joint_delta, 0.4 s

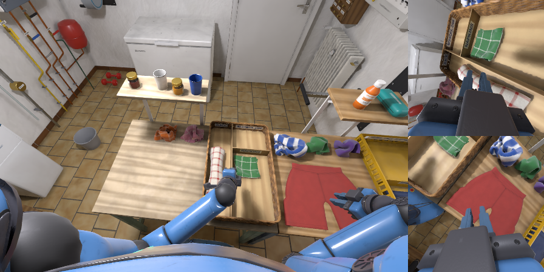R joints 58 2 121 27 -115 -94, 347 -467 244, 40 14 -91, 72 -66 21, 18. L joints -50 -3 102 -27 -61 -33, 453 -89 160, 69 -21 -69, -72 -11 -68, 18. Torso joints 801. Base. Head 6 54. Camera 103 7 917, 58 6 -81, 10 -99 0

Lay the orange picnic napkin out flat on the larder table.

L551454565511493504500 B500500500
